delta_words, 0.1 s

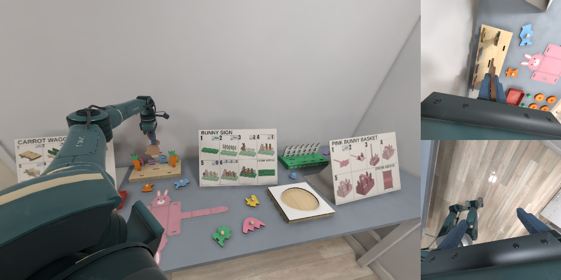R 458 172 -167, 0 100 0, 75 0 -66, 110. L -300 380 642, 0 100 0, 18 0 -98, 6. Base. Head 41 30. Camera 590, 0 50 87, 100 0 0

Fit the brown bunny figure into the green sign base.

R right 0 L right 24 up 46 ccw 2 close 6 B500500500 E499500
